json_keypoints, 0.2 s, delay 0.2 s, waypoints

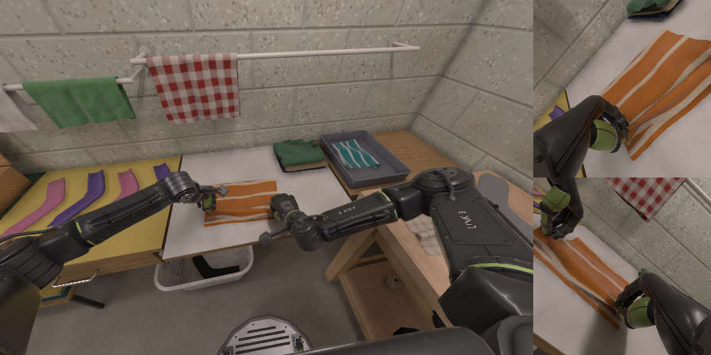R 470 -94 37, 38 7 -92, 91 16 39, 0, tips 15 46 121, 22 53 125, 4 55 124, -13 49 122, -27 51 110. L 507 137 38, -15 3 -99, -98 16 15, 0, tips 16 -44 122, 21 -58 125, 4 -57 125, -12 -53 122, -27 -55 109. Base. Head -8 45. Camera 104 -11 587, 70 -10 -71, -14 -99 0
{"right": {"points": [423.6, -102.6, 147.9, 460.5, -95.6, 33.5, 478.6, -92.3, 41.3], "thumb": [15.1, 46.4, 121.4], "index": [21.7, 53.0, 124.9], "middle": [3.9, 54.7, 124.4], "ring": [-12.6, 49.4, 121.9], "little": [-27.2, 51.5, 109.6]}, "left": {"points": [524.9, 133.7, 156.5, 497.4, 138.9, 39.3, 516.9, 135.6, 36.3], "thumb": [16.3, -43.8, 121.7], "index": [20.7, -58.1, 125.0], "middle": [3.9, -57.2, 124.6], "ring": [-12.3, -53.2, 121.6], "little": [-27.1, -55.1, 109.1]}, "base": [0.0, 0.0, 0.000], "head": [-0.139, 0.785]}

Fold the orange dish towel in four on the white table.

{"right": {"points": [413.6, -103.8, 145.9, 454.0, -96.7, 32.7, 471.9, -93.5, 41.0], "thumb": [15.2, 37.3, 123.4], "index": [21.2, 57.7, 124.5], "middle": [3.9, 59.3, 124.9], "ring": [-12.1, 56.6, 121.9], "little": [-27.3, 59.2, 109.1]}, "left": {"points": [507.5, 136.5, 159.6, 487.8, 140.6, 40.9, 507.8, 137.2, 39.2], "thumb": [15.9, -46.3, 121.3], "index": [21.0, -53.2, 123.7], "middle": [3.9, -55.3, 124.2], "ring": [-12.3, -53.6, 121.6], "little": [-27.0, -55.1, 109.1]}, "base": [0.3, -0.3, 0.000], "head": [-0.142, 0.786]}
